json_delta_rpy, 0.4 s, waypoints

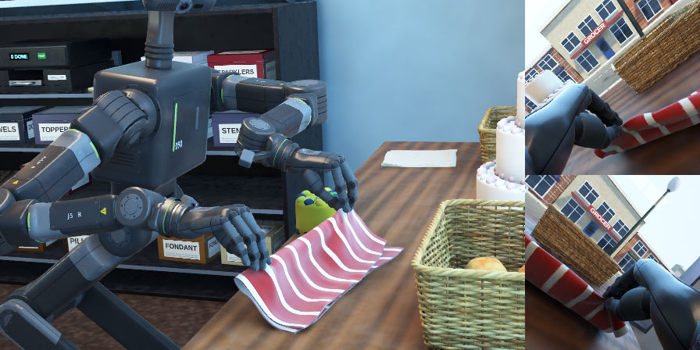R 464 -521 885, 67 -12 -73, 74 1 67, 0, tips 15 42 124, 22 52 126, 4 49 126, -13 47 122, -27 49 109. L 529 -230 896, 49 -5 -87, -87 9 -49, 0, tips 15 -38 124, 22 -50 126, 5 -50 126, -13 -47 122, -28 -49 109. Camera 900 -1663 1315, -34 91 -23, 94 33 -6

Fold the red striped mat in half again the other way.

{"right": {"position": {"x": 33.5, "y": -1.9, "z": 52.3}, "rotation": {"roll": 3.6, "pitch": 9.7, "yaw": -2.1}, "thumb": {"thumb_x": 7.2, "thumb_y": 45.0, "thumb_z": -28.6}, "index": {"index_x": -5.0, "index_y": -28.9, "index_z": -15.2}, "middle": {"middle_x": 2.0, "middle_y": -14.2, "middle_z": -8.5}, "ring": {"ring_x": 0.0, "ring_y": 0.3, "ring_z": 0.0}, "little": {"little_x": 0.1, "little_y": 0.3, "little_z": 0.0}}, "left": {"position": {"x": 19.3, "y": 0.9, "z": 41.2}, "rotation": {"roll": 0.3, "pitch": 4.2, "yaw": -0.4}, "thumb": {"thumb_x": 6.7, "thumb_y": -44.5, "thumb_z": -27.7}, "index": {"index_x": -4.7, "index_y": 28.6, "index_z": -15.7}, "middle": {"middle_x": -0.4, "middle_y": 13.8, "middle_z": -7.9}, "ring": {"ring_x": 0.0, "ring_y": 0.1, "ring_z": 0.0}, "little": {"little_x": 0.1, "little_y": 0.0, "little_z": 0.0}}}
